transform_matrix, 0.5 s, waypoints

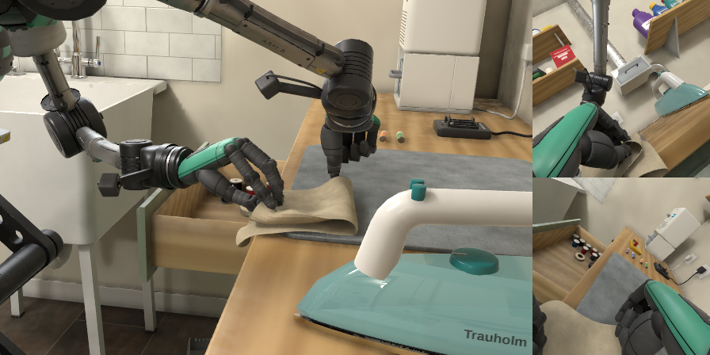R 595 118 210, 0 21 -98, 3 98 21, 0, tips 21 43 81, 17 53 121, 6 44 74, -10 40 67, -22 39 60. L 512 -4 206, 82 -26 -52, -49 15 -86, 0, tips 15 -38 125, 22 -50 126, 3 -50 127, -12 -47 121, -27 -49 110. Camera 607 -720 471, -13 94 -31, 99 15 3
right matrix: -0.999 0.032 0.004 0.595 0.032 0.978 0.208 0.118 0.002 0.208 -0.978 0.210; gripper: 0.000; thumb: 0.021 0.043 0.081; index: 0.017 0.053 0.121; middle: 0.006 0.044 0.074; ring: -0.010 0.040 0.067; little: -0.022 0.039 0.060
left matrix: -0.297 -0.494 0.817 0.512 -0.955 0.150 -0.256 -0.004 0.004 -0.856 -0.517 0.206; gripper: 0.000; thumb: 0.015 -0.038 0.125; index: 0.022 -0.050 0.126; middle: 0.003 -0.050 0.127; ring: -0.012 -0.047 0.121; little: -0.027 -0.049 0.110

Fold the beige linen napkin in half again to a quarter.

right matrix: -0.999 0.032 0.005 0.595 0.032 0.978 0.207 0.114 0.002 0.207 -0.978 0.196; thumb: 0.022 0.043 0.081; index: 0.013 0.053 0.121
left matrix: -0.295 -0.495 0.817 0.512 -0.956 0.149 -0.254 -0.004 0.004 -0.856 -0.517 0.206; thumb: 0.017 -0.059 0.117; index: 0.020 -0.038 0.120; middle: 0.004 -0.041 0.122; little: -0.028 -0.050 0.110
